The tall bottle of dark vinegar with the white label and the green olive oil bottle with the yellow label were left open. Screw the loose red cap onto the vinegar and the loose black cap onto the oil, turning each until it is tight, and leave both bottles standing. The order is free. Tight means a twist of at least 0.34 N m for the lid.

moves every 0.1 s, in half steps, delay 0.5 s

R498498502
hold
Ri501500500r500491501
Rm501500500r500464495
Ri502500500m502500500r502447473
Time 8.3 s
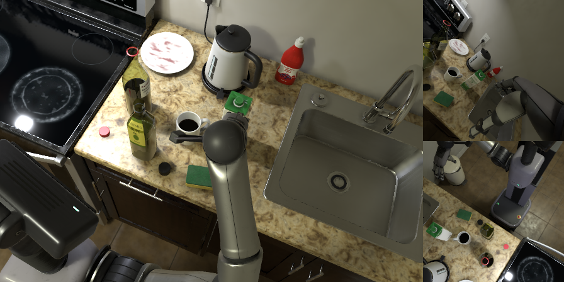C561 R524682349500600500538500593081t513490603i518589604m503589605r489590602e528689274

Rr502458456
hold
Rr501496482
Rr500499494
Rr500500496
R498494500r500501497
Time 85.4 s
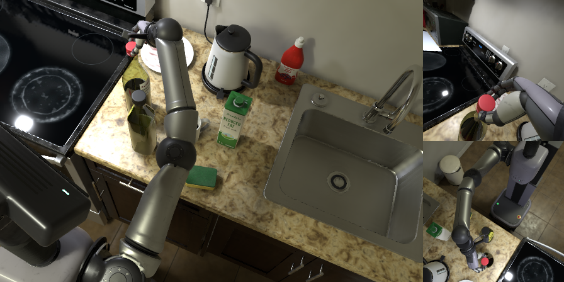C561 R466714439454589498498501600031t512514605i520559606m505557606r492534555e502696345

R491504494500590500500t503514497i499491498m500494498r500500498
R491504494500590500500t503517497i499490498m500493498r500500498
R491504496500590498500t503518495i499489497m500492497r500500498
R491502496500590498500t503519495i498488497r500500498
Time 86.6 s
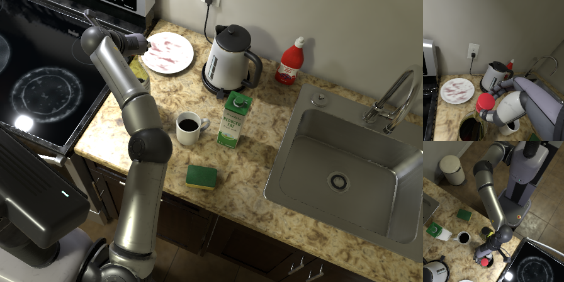C561 R465715437490589545597499524027t512518604i520558606m506556605r492534548e479684345

R502494500500476500500t501497500i499503500m500504500
R504494499500452500500t501496500i500504500m500504500e591460482
R506494499500430500500t501489500i500512499m500514500r500500503
R506496499500408502500t500491500m500514500r500499505
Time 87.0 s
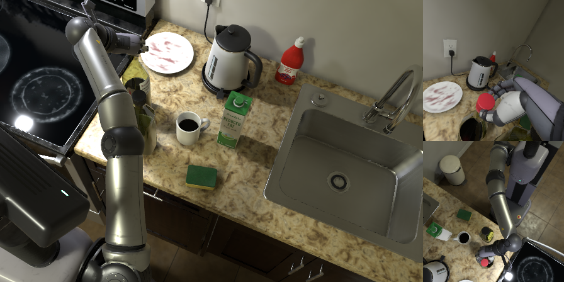C561 R465715437501588547600499500027t512517604i520558606m505556605r492535547e469689348

R506496499500392502500t500495500m500509500r500499505e642488464
R506496499500382502500r500500504
R505498503500378502500
R505496505500376502500e587556493
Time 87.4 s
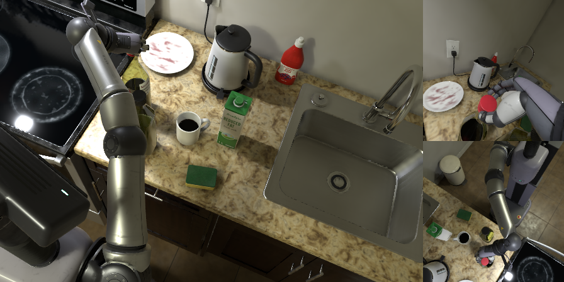C561 R465714438495589546599499512037t512513604i520563606m505561605r492534548e478685346

R502496509502376502500t500503500i500497500m500497500r500500501
R504496509504384503500t500506500m500498500
R504496511504394503500t500503500m500498500
R502498509504414503500
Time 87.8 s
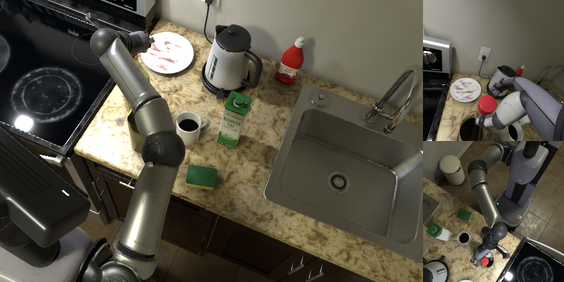C561 R465714438474589537582500558054t512506604i520573605m505573605r492533554e494683341

R497500505502432500500
R496502501502456500500
R495500497
hold
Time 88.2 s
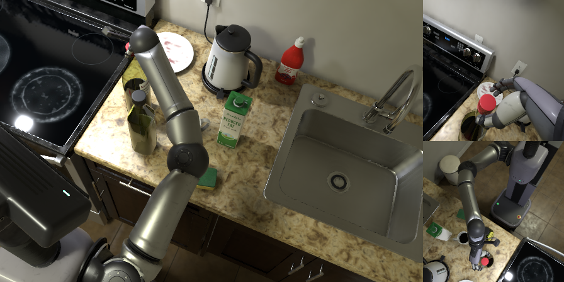C561 R465714438455589509522502597048t513509604i520570605m505571605r492534555e504694343

hold
hold
hold
Rt500503500i500496500m500497500
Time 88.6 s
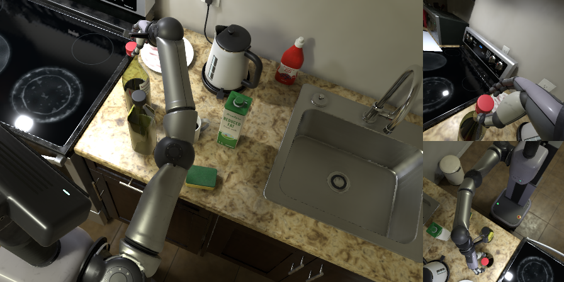C561 R466714439454589494489501599048t513510604i520570605m505570605r492534555e496698347

R496498497500498500500t500505500i500495500m500495500
Ri500495500m500495500
R496498497500500500500t500504500i500495500m500495500
Rt500504500i500495500m500495500
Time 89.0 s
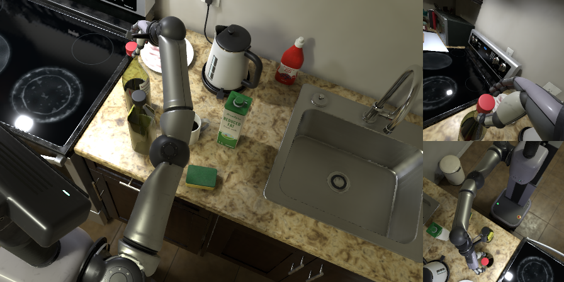C561 R465714438454588492485501599048t513510604i520570605m505570605r492534555e495698348

R498500498500504500500t500504500m500495500
R498500498500510500500t500504500i500496500m500495500
R498502498500520500500t500499500i500496500m500495500
R499502496500534498500i500501500m500495500e553498478
R497504493500548500500t500504500i499500500m500499500
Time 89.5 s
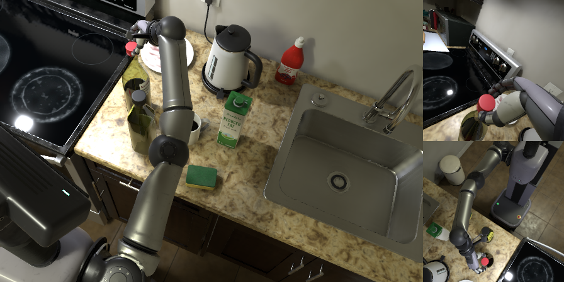C561 R465714438454588492484501599036t513515604i520563605m505564605r492534555e494698348

R498504491502560500500t501513498i499496500m500497499r500500499
R496502489502570500500t501516497i499493499m500494497r500500497
R496504491502578500500t501509498i500496499m500496498
R493504493502582500500t502509498i500495499m500494498e494448478
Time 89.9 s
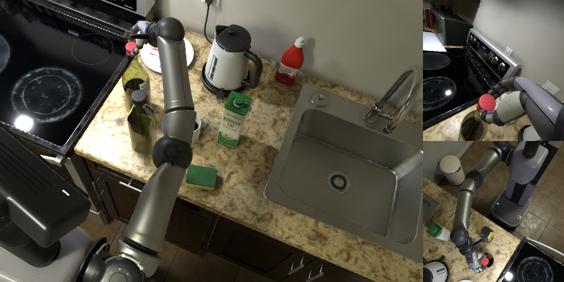C561 R465714438454588495491501600031t512515604i520560605m505558605r492534555e499697346

R493504493502582500500t502511498i499494499r500500498e476450487
R493504494502584500500t502514497m499493497r500500498e458456497
R493502494500584500500t502516496i499492498m499492497r500500498e442460505
R491502496500584498500t502517496i499491498m499491497r500500498e428470512
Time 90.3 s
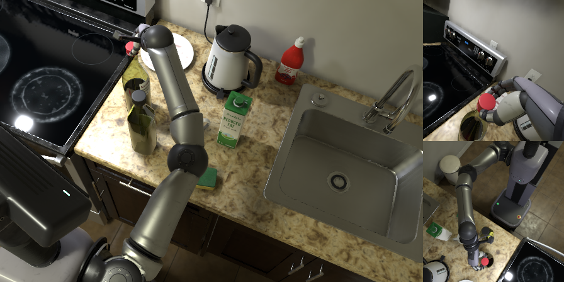C561 R465715438455589510523501597028t512518604i520559605m506558605r492534553e506692341

R491502496500578498500t502518496r500500498
R492502498500570498500r500501498
R494502499500556500500
R494502499500544500500t502514497i499493498m500494498
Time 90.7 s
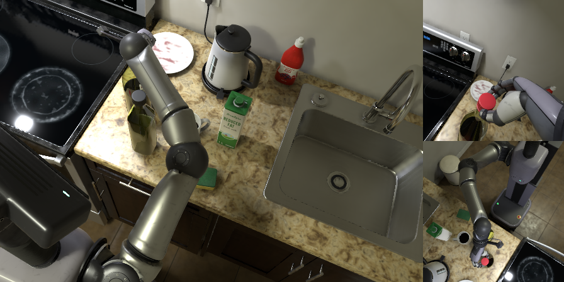C561 R465715437462589527558500581028t512518604i520559605m505558605r492534551e503687340

R496500499500528500500t501505499i500498499m500498499
R496496499500512500500t500499500i500501500m500501500r500499501
R498494500502494498500t500498500i500502500m500502500
R500490502504476499500t500497500i500503500m500503500
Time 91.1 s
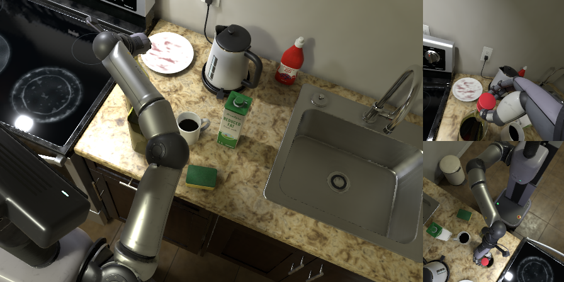C561 R465715437479589541588500547027t512519604i520559605m505557605r492534548e490682342

R502492502509454498500t500496500i500504500m500504500
R502492502511434496500t501488500i500511500m500513500r500500503e582502476
R502496502515416499500t501491500r500500504e604516472
R502496502516404499500t500499500i500502500m501504500r500500505
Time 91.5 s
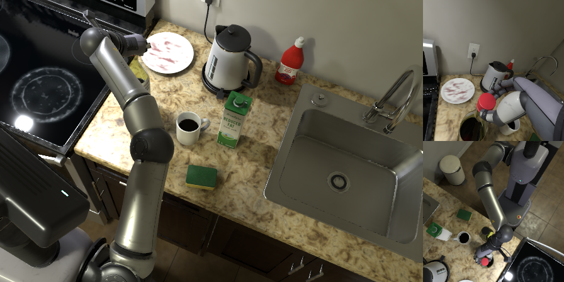C561 R465715437485589544594500534030t512517604i520560605m505558605r492534549e486682343

R502496502518402504500
R500496502518408504500r500500502
R500496502515424505500r500500501e560562494
R502496502513442505500t500501500
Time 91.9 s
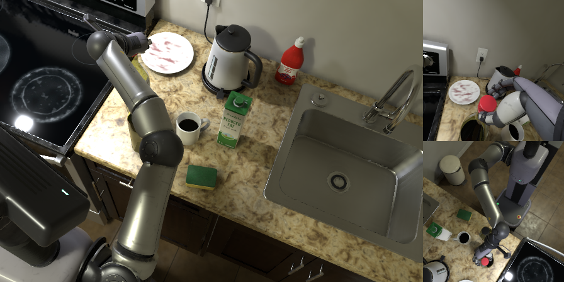C561 R465714438475587543583496556046t512509604i520568605m505568605r492534551e497682340

R500496502509464504500
hold
hold
hold
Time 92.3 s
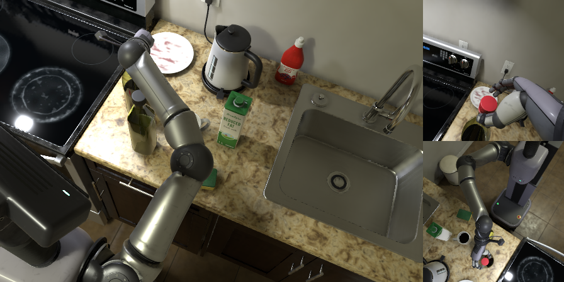C561 R464714438455584531545491589046t512510604i520568605m506569605r492534555e510689337

R498498498
hold
hold
hold
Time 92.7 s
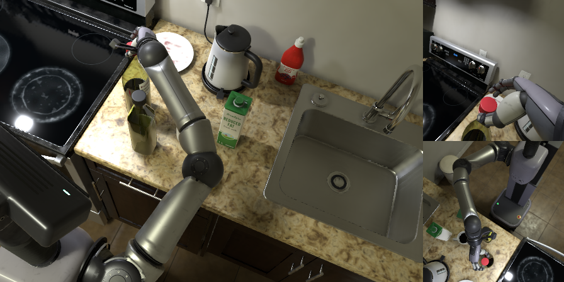C561 R464713438448581525526487596045t512510604i520568605m506569605r492534555e513694337

R496500499t500504500i500496500m500496500
Rt500505500i500495500
Rt500505500i500495500m500495500
R496498499t500504500i500495500m500495500
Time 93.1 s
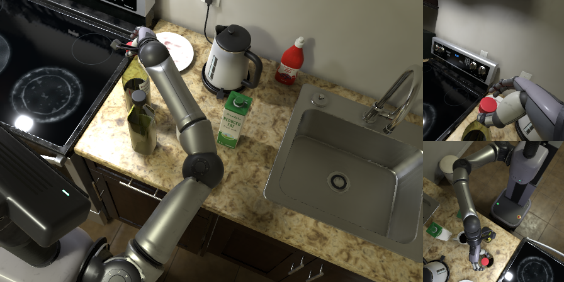C561 R464713438447581525526487596045t512510604i520568605m506569605r492534555e513694337

Rt500504500i500495500m500496500
Rt500499500i500495500m500496500
Ri500495500m500496500
Ri500495500m500496500
Ri500495500m500501500
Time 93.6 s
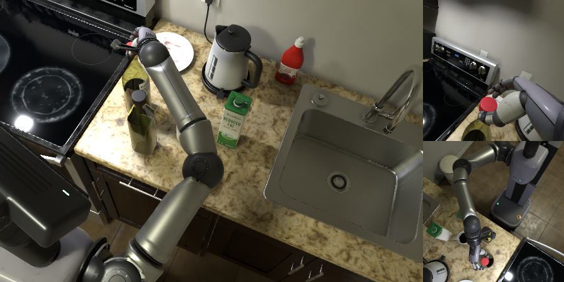C561 R464714438447581525526487596037t512514604i520564605m506565605r492534555e513694337

Ri500495500
Rt501508499i499497499m500496499
R496502497t502521496i498491497m499490497r500501498
R496504497m499490497r500500497
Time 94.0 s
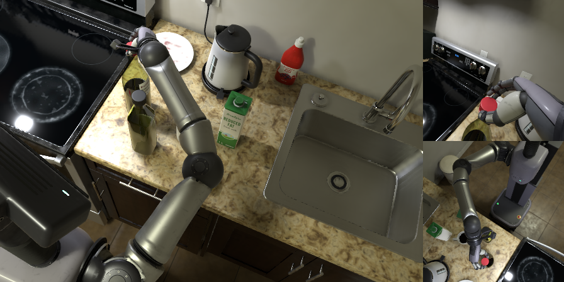C561 R464713438447581525526487596031t512514604i520557605m506559605r492534555e513694337

R498508498498500500500t502521495i498491497m499489497
R498514500t502524493i498491497m500486495r500500498
R500520502496502499500t502527491i498488496m500484494r500500498
R500526502t503531489i498487495m500483493r500500498
